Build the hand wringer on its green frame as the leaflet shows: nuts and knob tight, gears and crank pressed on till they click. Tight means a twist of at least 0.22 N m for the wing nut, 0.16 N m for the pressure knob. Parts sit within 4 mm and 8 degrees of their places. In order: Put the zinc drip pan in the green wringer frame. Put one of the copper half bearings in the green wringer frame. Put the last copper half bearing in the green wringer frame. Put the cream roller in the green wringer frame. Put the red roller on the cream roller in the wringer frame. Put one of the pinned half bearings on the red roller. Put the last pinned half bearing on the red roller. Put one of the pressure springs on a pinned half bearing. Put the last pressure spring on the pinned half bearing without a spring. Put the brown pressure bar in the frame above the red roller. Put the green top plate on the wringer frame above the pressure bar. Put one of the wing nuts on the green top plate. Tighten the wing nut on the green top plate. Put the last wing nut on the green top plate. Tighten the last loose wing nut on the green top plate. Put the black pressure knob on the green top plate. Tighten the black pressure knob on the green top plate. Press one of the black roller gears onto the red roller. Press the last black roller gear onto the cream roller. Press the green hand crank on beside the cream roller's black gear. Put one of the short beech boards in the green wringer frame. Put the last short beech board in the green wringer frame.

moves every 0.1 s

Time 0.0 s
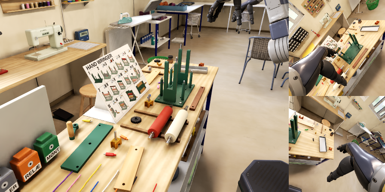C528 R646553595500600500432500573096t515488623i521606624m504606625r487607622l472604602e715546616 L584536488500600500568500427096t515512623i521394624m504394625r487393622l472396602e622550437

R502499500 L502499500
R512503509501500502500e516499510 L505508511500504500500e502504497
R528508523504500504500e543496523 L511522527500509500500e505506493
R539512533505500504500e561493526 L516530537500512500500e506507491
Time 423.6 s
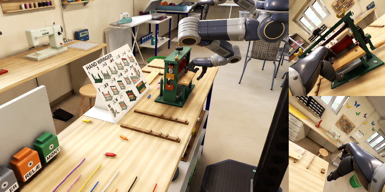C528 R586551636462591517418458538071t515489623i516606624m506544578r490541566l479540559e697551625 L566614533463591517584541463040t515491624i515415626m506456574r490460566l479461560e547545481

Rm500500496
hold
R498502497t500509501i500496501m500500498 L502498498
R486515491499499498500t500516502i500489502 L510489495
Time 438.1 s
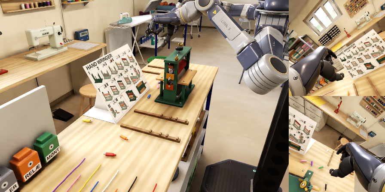C528 R539565599496599488410502544040t515509624i515584625m506544574r490541566l478539560e629542626 L511551472462591517583542463040t515491624i515415626m506456574r490460566l479461560e589559398

R531476533507500508500e539496516
R536481532507500508500e543503514
R540485530508500508500e549506512
R543489529508500508500
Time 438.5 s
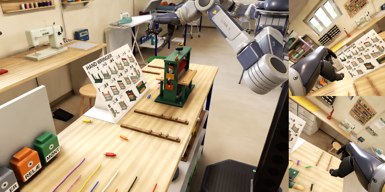C528 R554557614483599500411485543040t515509624i515584625m506544574r490541566l478539560e649542633 L511551472462591517583542463040t515491624i515415626m506456574r490460566l479461560e589559398

R544490527507500508500
R544492527507500508500
R544492527507500508500e554519493
R544492527507500508500e555520488
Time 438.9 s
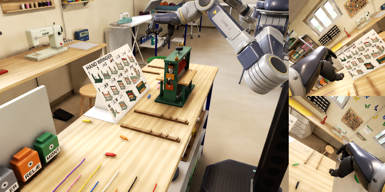C528 R573554626470595511414469541040t515509624i515584625m506544574r490541566l478539560e674550632 L511551472462591517583542463040t515491624i515415626m506456574r490460566l479461560e589559398

R544492527507500508500e552524483
R541492525507500508500e544524479
R525495515504500505500
R508498504
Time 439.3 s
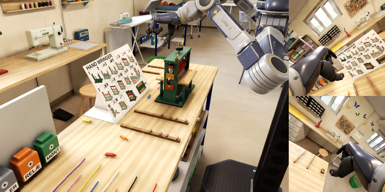C528 R587551635461590518418457538040t515509624i515584625m506544574r490541566l478539560e693559625 L512550472462591517583542463040t515491624i515415626m506456574r490460566l479461560e588559398

hold
hold
R501500499
hold
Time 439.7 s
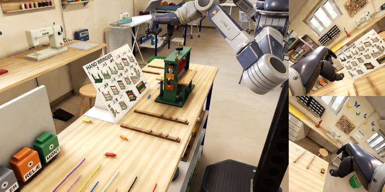C528 R586551635462591518418458538040t515509624i515584625m506544574r490541566l478539560e692559625 L511551472462591517583542463040t515491624i515415626m506456574r490460566l479461560e588559398

hold
R502500498
hold
hold
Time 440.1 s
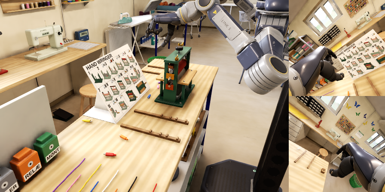C528 R586551635462591518418458538040t515509624i515584625m506544574r490541566l478539560e693559625 L511551472462591517583542463040t515491624i515415626m506456574r490460566l479461560e588559398

hold
hold
R502499500
hold
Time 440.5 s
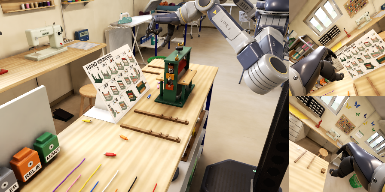C528 R587551635462591518418458538040t515509624i515584625m506544574r490541566l478539560e693559625 L511551472462591517583542463040t515491624i515415626m506456574r490460566l479461560e588559398

hold
hold
hold
hold
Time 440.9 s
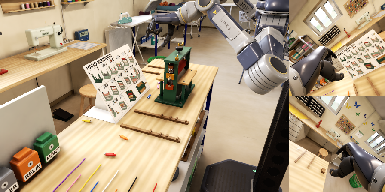C528 R587551635462591518418458538040t515509624i515584625m506544574r490541566l478539560e693559625 L511551472462591517583542463040t515491624i515415626m506456574r490460566l479461560e588559398

done
